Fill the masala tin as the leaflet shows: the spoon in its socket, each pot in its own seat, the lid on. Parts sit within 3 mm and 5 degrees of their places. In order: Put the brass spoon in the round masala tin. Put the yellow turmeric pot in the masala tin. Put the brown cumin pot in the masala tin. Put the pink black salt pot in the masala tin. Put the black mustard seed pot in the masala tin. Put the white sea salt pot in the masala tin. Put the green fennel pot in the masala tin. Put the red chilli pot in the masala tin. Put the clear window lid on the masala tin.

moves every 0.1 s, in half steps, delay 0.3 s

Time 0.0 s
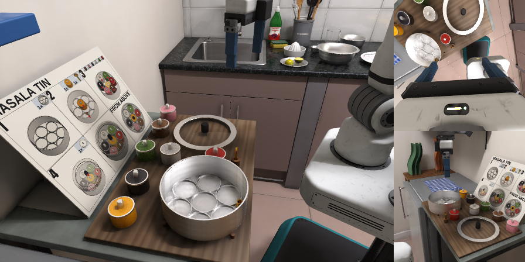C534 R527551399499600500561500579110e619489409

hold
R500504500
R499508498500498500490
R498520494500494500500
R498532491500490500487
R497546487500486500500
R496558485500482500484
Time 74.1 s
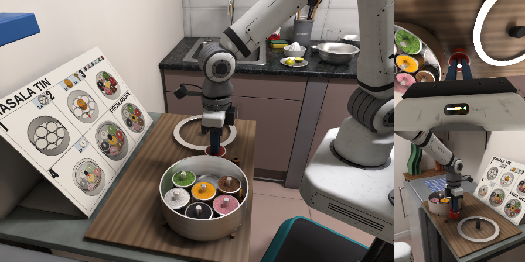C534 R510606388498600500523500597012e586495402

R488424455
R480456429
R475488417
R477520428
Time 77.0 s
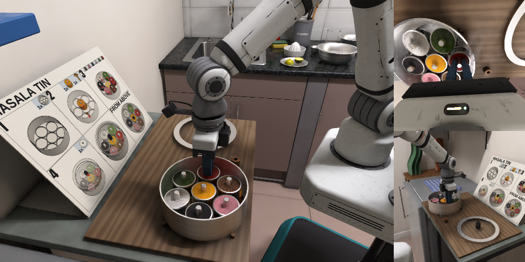C534 R504609369498600500523500597012e579499394

hold
hold
hold
hold
hold
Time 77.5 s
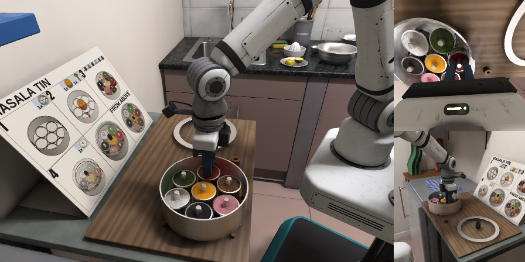C534 R505609369498600500523501597022e579499394

R500496500
R500490500
R500478500
R500466500
R499464498
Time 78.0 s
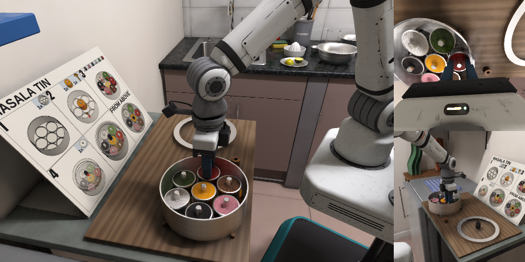C534 R504609369498600500523500597028e579499394

R500472500
R500484500
hold
R500498500
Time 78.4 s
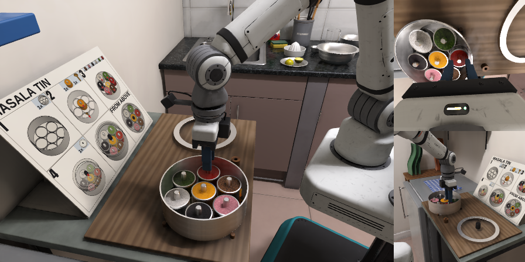C534 R504603369498600500523501597028e582498395

hold
hold
R500492500
R498484504
R498472517
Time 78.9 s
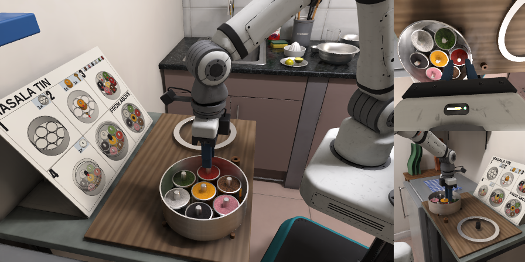C534 R504601369498600500523501597028e582498395

R498468535500500500504
R500476562
R499492584500500500508
R501504598
